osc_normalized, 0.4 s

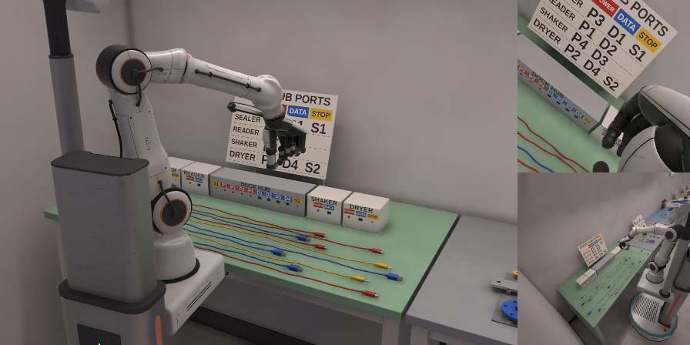R 470 -157 239, -2 0 -100, 100 -7 -2, 9, tips 24 45 155, 25 89 157, 9 61 106, -14 57 94, -30 55 85. Base. Camera -1068 -726 831, 87 36 -35, 38 -93 -1

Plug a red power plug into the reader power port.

[0.181, 0.552, -0.119, -0.006, 0.001, -0.017, 0.87, 0.000, 0.000, 0.000, 0.000, 0.000, 0.000, 0.000, 0.000, 0.000, 0.000, 0.000, 0.000, 0.000, 0.000, 0.000, 0.000, 0.000, 0.000]
